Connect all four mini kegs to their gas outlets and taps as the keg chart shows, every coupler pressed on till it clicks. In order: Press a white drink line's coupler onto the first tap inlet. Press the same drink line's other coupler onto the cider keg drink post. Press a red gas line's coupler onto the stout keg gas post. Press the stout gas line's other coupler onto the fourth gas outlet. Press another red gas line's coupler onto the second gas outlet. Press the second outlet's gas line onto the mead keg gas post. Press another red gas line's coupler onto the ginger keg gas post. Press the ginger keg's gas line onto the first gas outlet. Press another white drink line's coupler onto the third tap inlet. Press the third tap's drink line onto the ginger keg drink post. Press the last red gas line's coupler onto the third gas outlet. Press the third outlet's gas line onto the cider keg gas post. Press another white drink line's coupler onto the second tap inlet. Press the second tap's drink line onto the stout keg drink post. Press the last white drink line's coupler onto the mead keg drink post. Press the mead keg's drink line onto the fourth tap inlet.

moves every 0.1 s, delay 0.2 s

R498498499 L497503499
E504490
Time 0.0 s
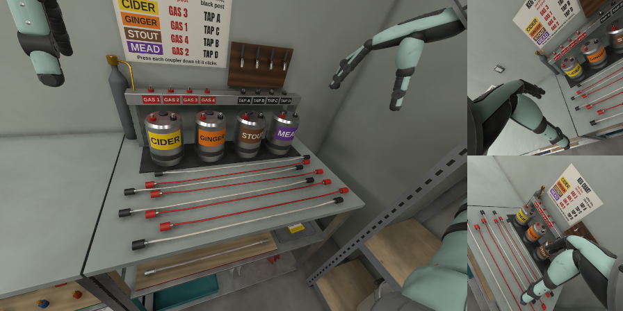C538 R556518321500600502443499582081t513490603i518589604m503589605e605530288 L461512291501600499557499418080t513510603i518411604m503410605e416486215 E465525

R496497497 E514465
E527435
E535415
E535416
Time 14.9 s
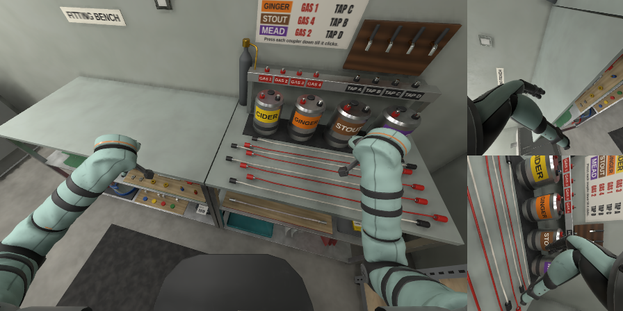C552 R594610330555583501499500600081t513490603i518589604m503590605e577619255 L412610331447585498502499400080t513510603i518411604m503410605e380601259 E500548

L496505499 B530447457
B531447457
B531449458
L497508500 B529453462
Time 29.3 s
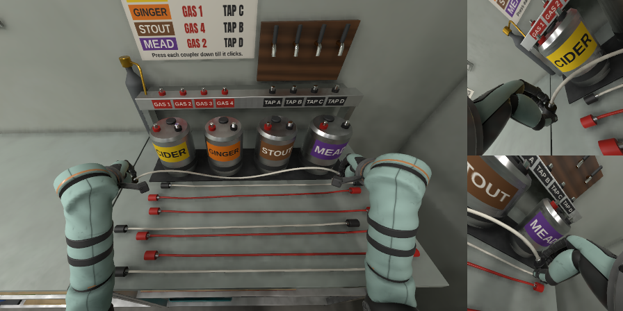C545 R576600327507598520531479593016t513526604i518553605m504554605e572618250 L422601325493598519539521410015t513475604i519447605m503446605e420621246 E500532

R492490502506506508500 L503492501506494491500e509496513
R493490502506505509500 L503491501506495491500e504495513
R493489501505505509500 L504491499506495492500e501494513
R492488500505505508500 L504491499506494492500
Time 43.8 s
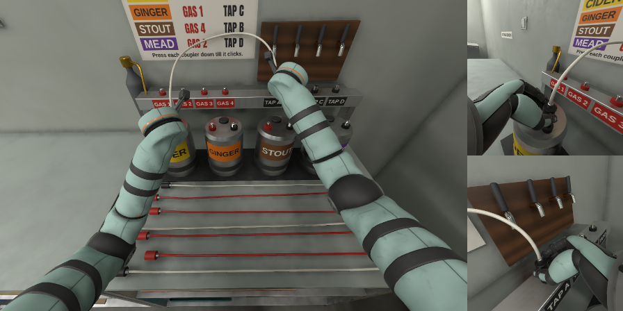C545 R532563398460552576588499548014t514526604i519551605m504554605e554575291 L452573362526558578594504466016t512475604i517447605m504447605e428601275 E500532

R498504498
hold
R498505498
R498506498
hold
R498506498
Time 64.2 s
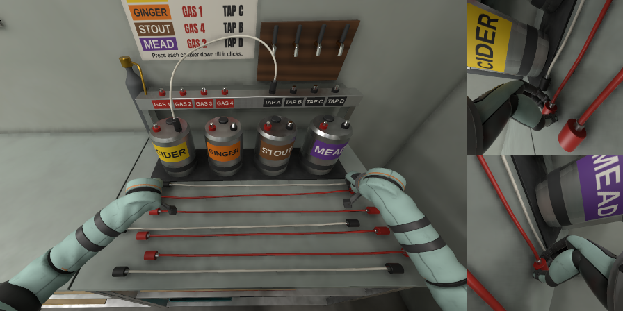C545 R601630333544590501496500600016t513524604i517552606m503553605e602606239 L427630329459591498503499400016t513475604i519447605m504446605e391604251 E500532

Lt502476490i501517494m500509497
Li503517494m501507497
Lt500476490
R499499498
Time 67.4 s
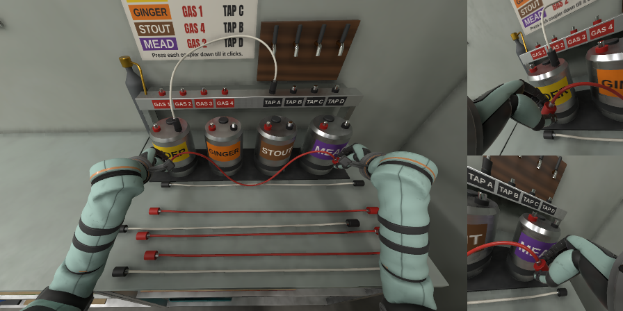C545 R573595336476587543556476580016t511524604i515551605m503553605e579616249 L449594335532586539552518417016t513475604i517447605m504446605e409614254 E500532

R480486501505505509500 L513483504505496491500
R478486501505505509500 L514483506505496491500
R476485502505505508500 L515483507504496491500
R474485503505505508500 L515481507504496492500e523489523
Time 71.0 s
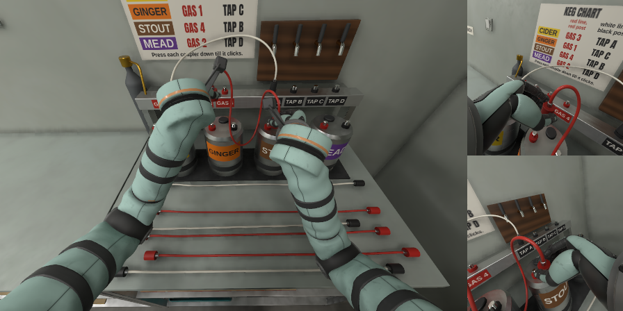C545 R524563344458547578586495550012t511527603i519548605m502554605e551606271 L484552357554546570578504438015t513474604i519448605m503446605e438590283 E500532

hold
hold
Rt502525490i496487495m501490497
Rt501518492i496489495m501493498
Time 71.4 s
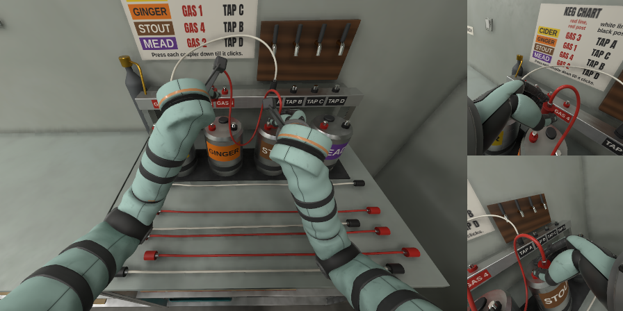C545 R524563344458547578586495550000t515536601i520541602m503548603e551606271 L484552357554546570578504438015t513474604i519448605m503446605e438590283 E500532

Rt503518490i496484492m501495498
Rt500491505i498502502m500502503
Rt501492506i498502503m500500503
Rt501494505m500499502
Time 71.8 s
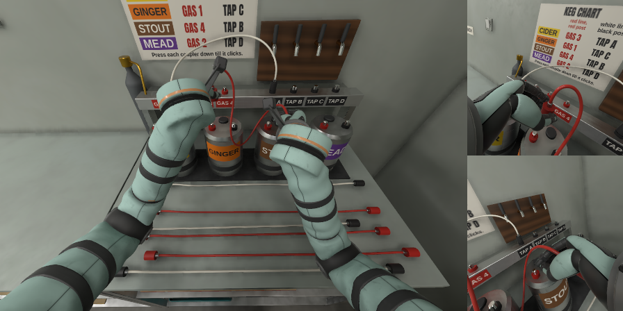C545 R524563344458547578586495550000t511541600i518540603m504544603e551606271 L484552357554546570578504438015t513474604i519448605m503446605e438590283 E500532

Rt502499502i500496499m500496500
Rt501504501i500495499m500495500 Lt504477491i498516494m501510496
Rt501505500m500495500
Rt501506500i500496499m500495500
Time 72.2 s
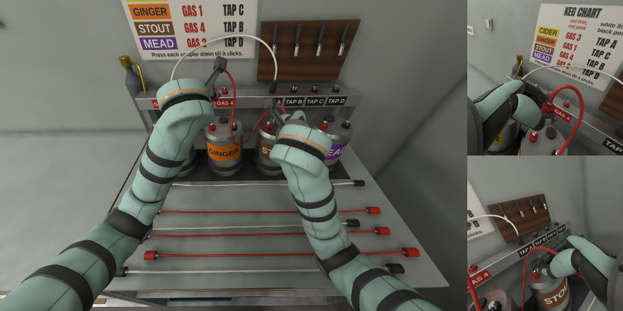C545 R524563344458547578586495550000t511535605i518542605m503543606e551606271 L484552357554546570578504438015t513474604i519448605m503446605e438590283 E500532

Rt503519493i498488495m501492496
Rt506534484i496479489m501488493
Rt508543473i494474483m502484489
Rt507540474i494476484m501484490
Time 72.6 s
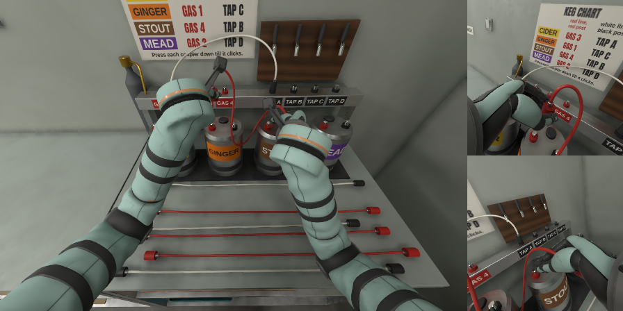C545 R524563344458547578586495550000t512539605i519539604m504540606e551606271 L484552357554546570578504438015t514475604i519448605m503447604e438590283 E500532

Rt508537475
Rt508536476m502485491
hold
hold
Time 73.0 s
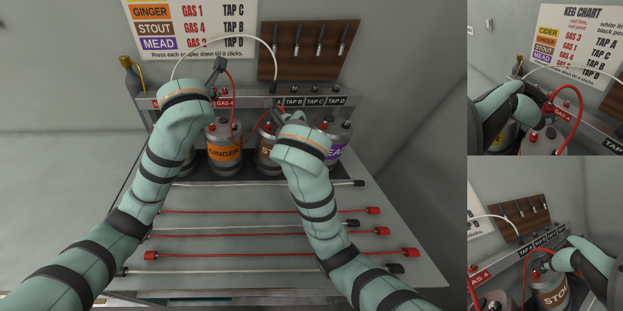C545 R524563344458547578586495550000t511543603i518537604m503539606e551606271 L484552357554546570578504438015t514475604i519448605m503447604e438590283 E500532

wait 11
Rt507531478
hold
hold
hold
hold
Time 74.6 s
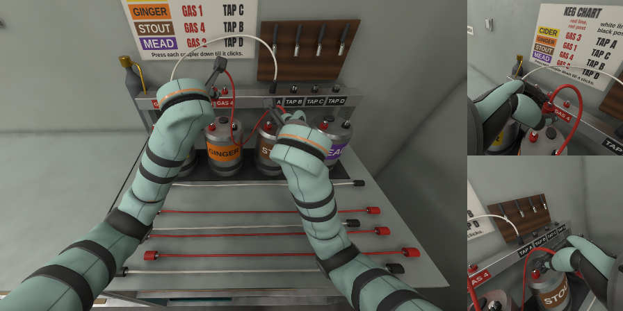C545 R524563344458547578586495550000t511547602i518536603m503538606e551606271 L484552357554546570578504438015t514475604i519448605m503447604e438590283 E500532

Lt502476490i498516493m501508497
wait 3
Ri496479486
hold
hold
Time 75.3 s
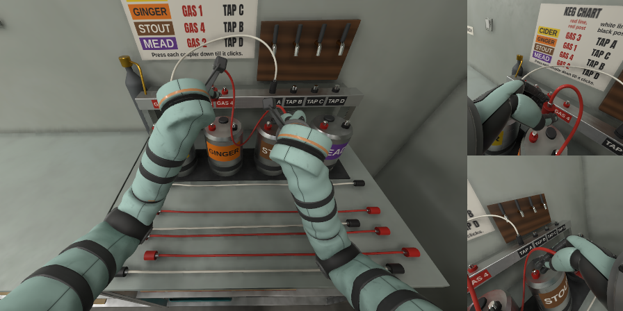C545 R524563344458547578586495550000t511548602i518536603m503538605e551606271 L484552357554546570578504438015t514475604i519448605m504447604e438590283 E500532

hold
hold
hold
hold
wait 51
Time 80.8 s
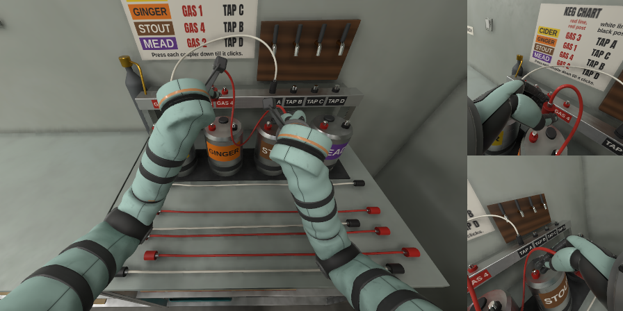C545 R524563344458547578586495550000t511548602i518536603m503538605e551606271 L484552357554546570578504438014t514475604i519448605m504447604e438590283 E500532

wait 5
Ri496478486 Li498517492
hold
hold
Ri495477484
hold
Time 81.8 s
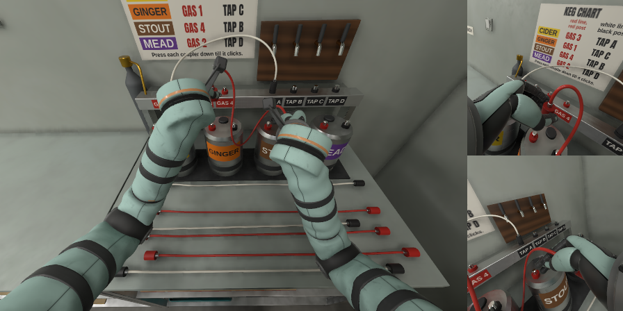C545 R524563344458547578586495550000t511548601i518537604m503538606e551606271 L484552357554546570578504438014t514475604i520449604m504447604e438590283 E500532

hold
Ri496479486
hold
hold
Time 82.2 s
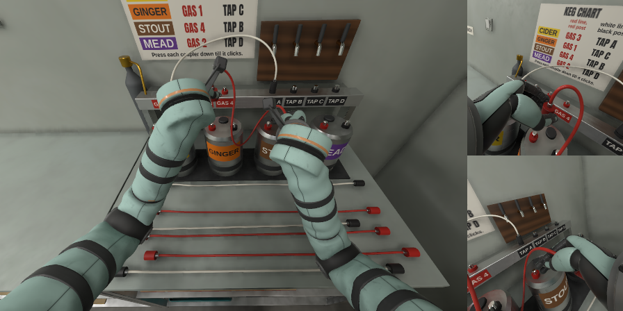C545 R524563344458547578586495550000t511548601i518537603m503538605e551606271 L484552357554546570578504438014t514475604i520449604m504447604e438590283 E500532

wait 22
Lt504475490
hold
hold
hold
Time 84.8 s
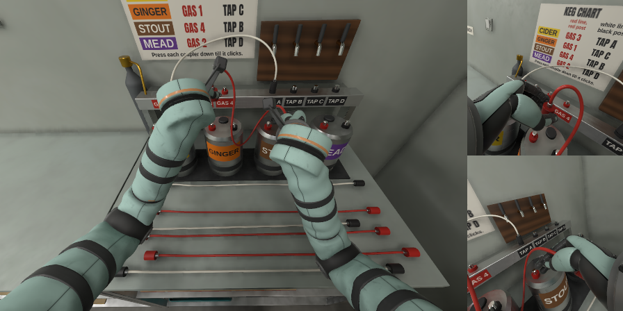C545 R524563344458547578586495550000t511548601i518537603m503538605e551606271 L484552357554546570578504438014t514475604i520449604m504447604e438590283 E500532

hold
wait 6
L499500503
L500501509
R500499498500500500500 L498500495
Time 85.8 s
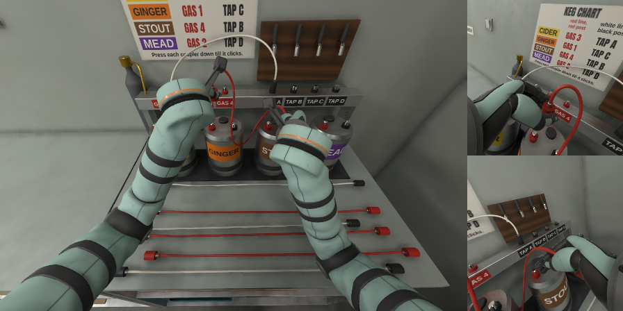C545 R524563344458547578586495550000t511548601i518536603m503538605e551606271 L484552358554546570578504438014t515475604i520449604m504447604e438590283 E500532

hold
R498500497
hold
hold
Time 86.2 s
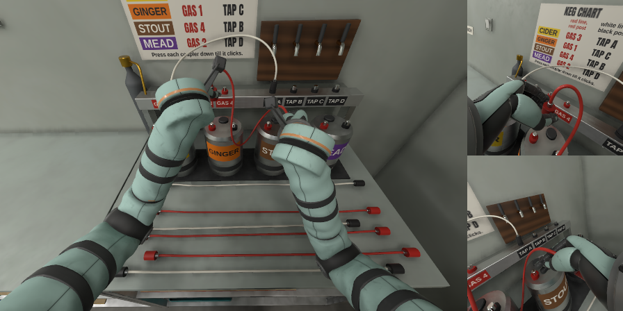C545 R524563344458547578587495550000t511548601i518536603m503538605e551606271 L484551357554546570578504438014t515475604i520449604m504447604e438591283 E500532

hold
hold
hold
hold
hold
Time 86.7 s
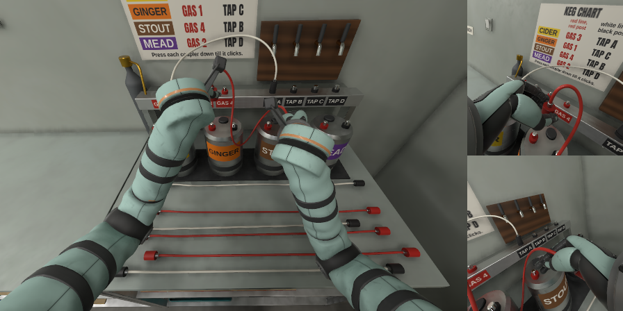C545 R524563344458547578587495550000t511548601i518536603m503538605e551606271 L484552357554546570578504438014t515475604i520449604m504447604e438591283 E500532

hold
hold
hold
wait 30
L500500503
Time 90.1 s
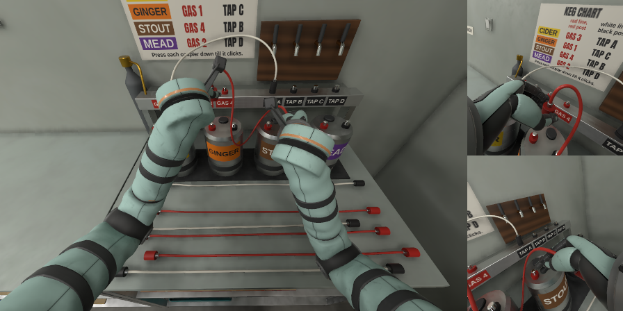C545 R524563344458547578587495550000t511548601i518536603m503538605e551606271 L484552357554546570578504438014t515475604i520449604m504447604e438591283 E500532

L501500510
L502500517499500500500
L503501522e502475513
L503503526499500500500t503472487i497518492m500509497
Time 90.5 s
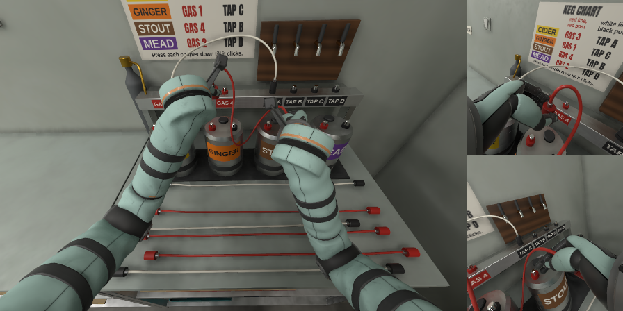C545 R524563344458547578587495550000t511548601i518536603m503538605e551606271 L485552362554547570578503438014t515475604i520449604m504447604e438588285 E500532

L502504528498500500500t504468484i497520490m500510496
L502505528t504465481i497522488m500511495
L501504527499501500500t504466482i498522489m501512495
L500504526498500500500e511469512
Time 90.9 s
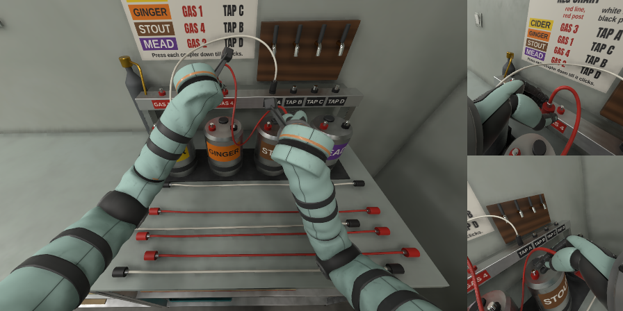C545 R524563344458547578587495550000t511548601i518536603m503538605e551606271 L487554376553549569578502438013t515474604i518449604m504447604e437580288 E500532

L502505525498500500500
L503506525i499521490m500510496
Ri496479486 L506504522500501500500
L507503517500502499500
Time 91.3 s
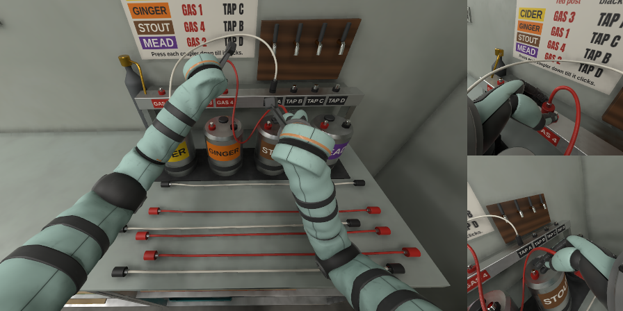C545 R524563344458547578587495550000t511548601i518536603m503538605e551606271 L488555389553551568578501438013t515474604i518449604m505447604e439571291 E500532

L506503512501502499500
L506501506502502499500
Rt507529480 L506496500
L507493494t503470485i499520491
